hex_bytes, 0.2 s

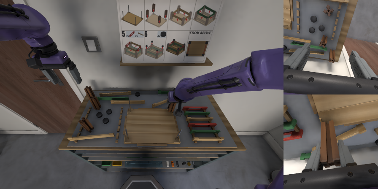R 184 477 392, 1 91 42, -100 1 0, 36. L -331 286 357, 0 100 0, -100 0 -1, 94. Base. Camera 591, 0 72 69, 100 0 0

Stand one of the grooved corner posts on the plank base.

82C805857800800800BA6800800800800800800000800800800
